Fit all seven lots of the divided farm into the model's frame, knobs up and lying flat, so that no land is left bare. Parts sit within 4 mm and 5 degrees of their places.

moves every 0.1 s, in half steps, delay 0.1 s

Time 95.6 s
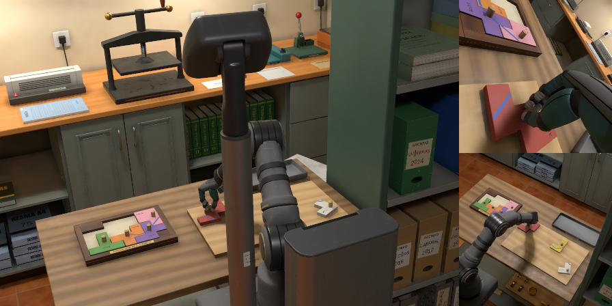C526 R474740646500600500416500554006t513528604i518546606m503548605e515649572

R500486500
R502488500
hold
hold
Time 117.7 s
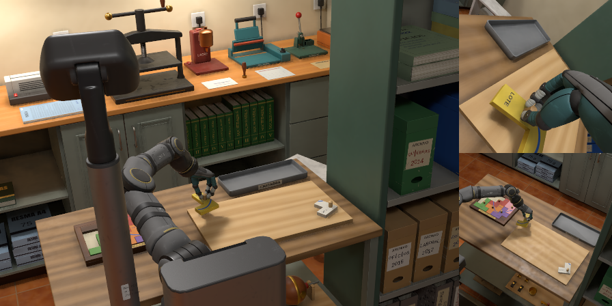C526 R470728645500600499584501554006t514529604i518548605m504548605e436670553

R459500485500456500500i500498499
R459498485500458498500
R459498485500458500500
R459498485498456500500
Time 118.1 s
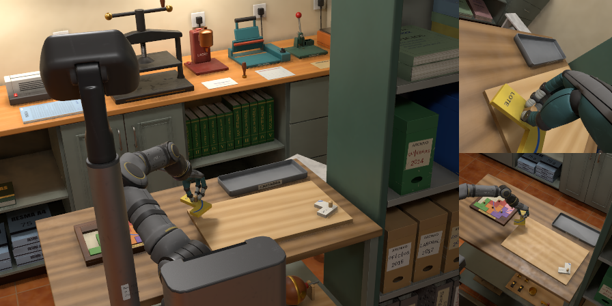C526 R462728642501600499568500574006t514529604i518548605m503548605e433663547

R460498487498456500500
R458498487500456500500
R458498487500456500500
R460500487500456500500t499504499
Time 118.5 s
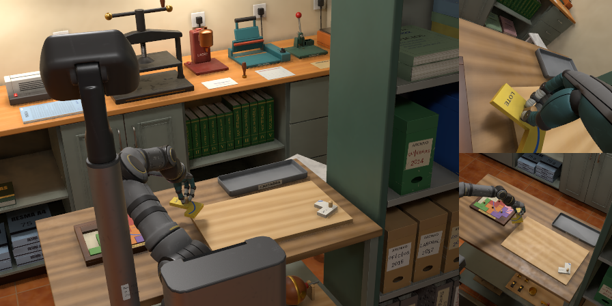C526 R455728640501600499546500589006t514529604i518548605m503548605e434656543

R460500487498458500500
R460500487498458500500
R460498487500458500500
R460498487500456500500
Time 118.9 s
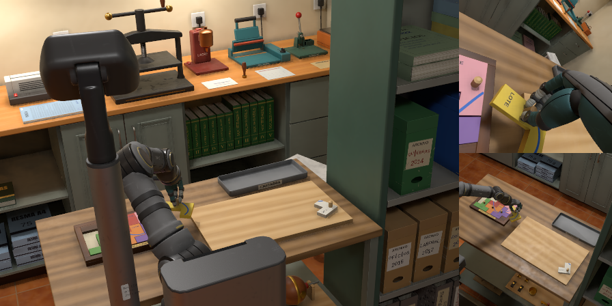C526 R448728637502600499522501598006t513529604i518548605m503548605e439650541

R461500485500456500500
R460500487500456500500
R460500487500456500500e537482501
R460498487500456500500
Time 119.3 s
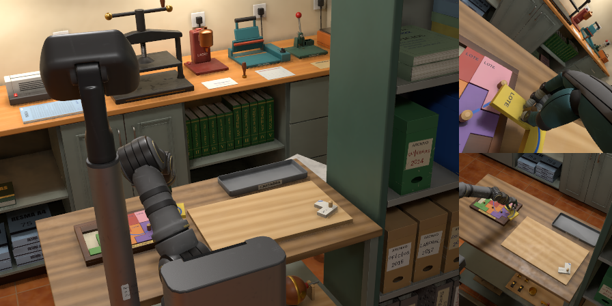C526 R441728635502600500496500600006t513529604i518548605m503548605e445645540

R459498485500456500500
R459498485500456500500
R459498485500456500500
R460498487500456500500
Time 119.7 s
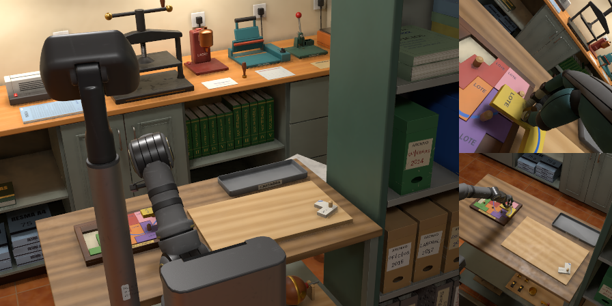C526 R434728632503600500470501595006t513529604i518548605m503548605e452642541

R460498487500456500500t499505498i500498500
R458498487500458500500t499506498
R458498487500458502500t499504499
R460498487500456502500
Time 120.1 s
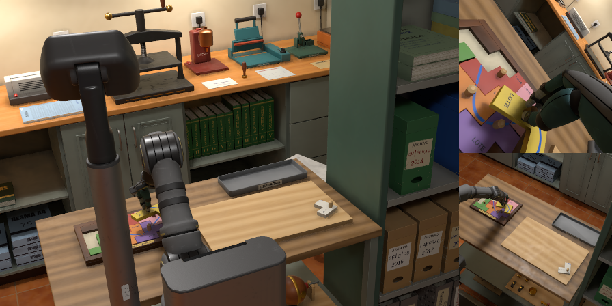C526 R427728630503600501447501585006t513530604i518548605m503549605e457642543

R460498487500456500500
R460498487500456500500t499505498
R459500485500456500500
R459500485500456500500t500504499
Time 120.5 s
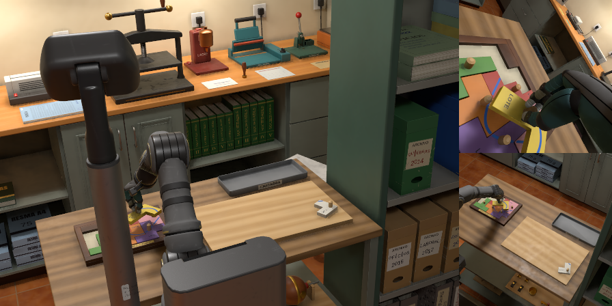C526 R420728628503600502427501568006t512529604i518548605m503549605e460644545

R459500485500456500500
R457500486500458500500
R460500487500458500500
R460498487500458500500
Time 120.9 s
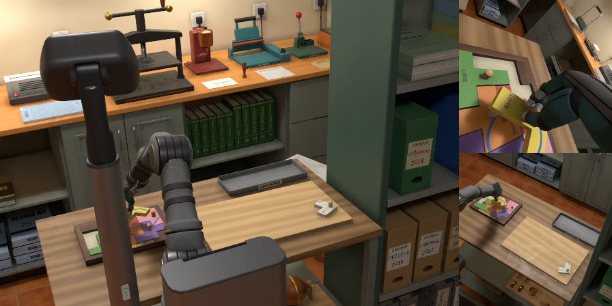C526 R413728625503600503412501547007t512529604i518548605m503549605e461646548

R460498487500456500500
R460498487500456500500
R459500485500456502500
R462500487500456502500
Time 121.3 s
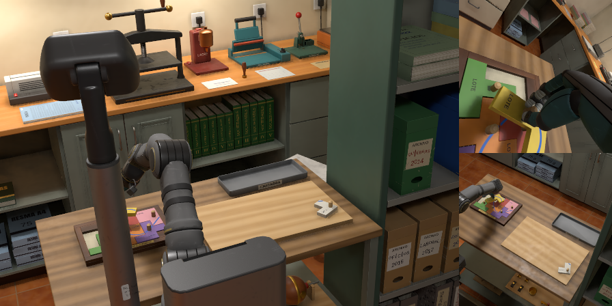C526 R406728623502600504402501522007t512529604i518548605m503549605e460651552

R462500487500456500500
R462500487500456500500
R457500486500458500500
R450498481500468500500
